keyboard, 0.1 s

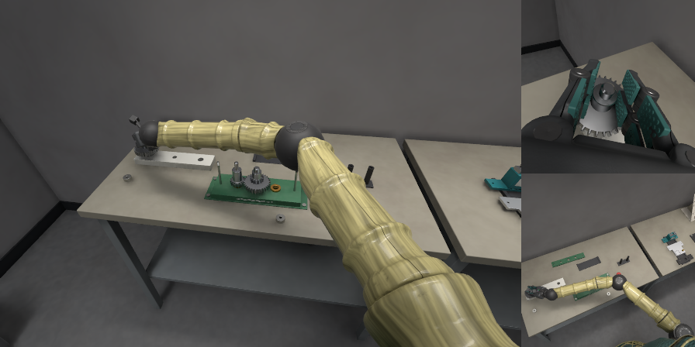R -459 545 854, -53 51 68, 79 0 61, 32. Base. Head -14 40. Camera 650, 0 65 76, 100 0 0

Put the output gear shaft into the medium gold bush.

> r1 x32
